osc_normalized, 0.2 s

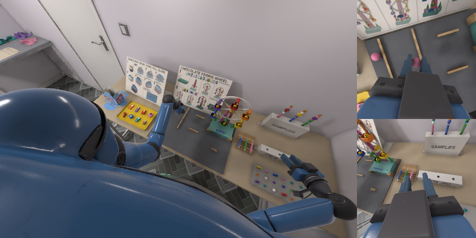R 480 -393 218, 80 28 -53, 33 -94 0, 33. L 609 251 84, 45 -21 -87, -47 -88 -3, 24. Base. Camera 93 30 823, 49 24 -84, 44 -90 0

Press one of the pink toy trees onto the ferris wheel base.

[0.000, 0.000, 0.000, 0.000, 0.000, 0.000, 0.30, -0.006, -0.281, 0.015, 0.012, -0.010, 0.127, 0.61, 0.000, 0.000, 0.000]
